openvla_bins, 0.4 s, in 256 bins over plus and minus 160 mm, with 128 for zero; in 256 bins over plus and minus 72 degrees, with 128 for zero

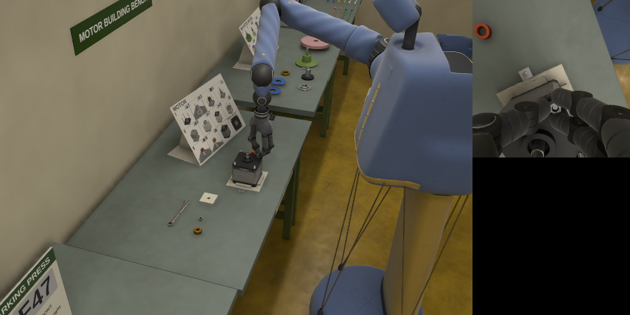R 102 -26 2151, -1 83 56, 68 41 -60, 0, tips 0 -12 176, 15 9 178, -15 10 178. Base. Camera 1319, 0 -83 -56

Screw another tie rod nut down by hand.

130 128 129 128 189 169 0 128 128 128 128 128 128 128 128 128 128 128 128
